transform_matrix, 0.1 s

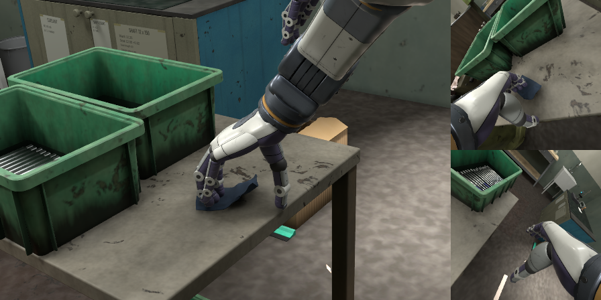R 623 49 912, 0 0 -100, 100 0 0, 96, tips 15 -12 123, 21 106 124, 4 106 125, -13 107 122, -28 104 102. L 540 369 795, 0 0 -100, -97 -26 0, 76, tips 15 -1 124, 21 -92 125, 4 -92 125, -13 -93 122, -27 -91 108. Camera 74 962 1223, 58 -69 -43, -78 -62 -7
right matrix: 0.000 1.000 0.000 0.623 1.000 0.000 0.000 0.049 0.000 0.000 -1.000 0.912; gripper: 0.096; thumb: 0.015 -0.012 0.123; index: 0.021 0.106 0.124; middle: 0.004 0.106 0.125; ring: -0.013 0.107 0.122; little: -0.028 0.104 0.102
left matrix: 0.260 -0.966 -0.002 0.540 -0.966 -0.260 -0.001 0.369 0.000 0.003 -1.000 0.795; gripper: 0.076; thumb: 0.015 -0.001 0.124; index: 0.021 -0.092 0.125; middle: 0.004 -0.092 0.125; ring: -0.013 -0.093 0.122; little: -0.027 -0.091 0.108

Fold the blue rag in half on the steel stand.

left matrix: 0.262 -0.964 -0.034 0.541 -0.965 -0.262 -0.006 0.370 -0.003 0.034 -0.999 0.793; thumb: 0.015 -0.002 0.124; index: 0.021 -0.093 0.125; middle: 0.004 -0.093 0.125; ring: -0.013 -0.092 0.122; little: -0.028 -0.094 0.108
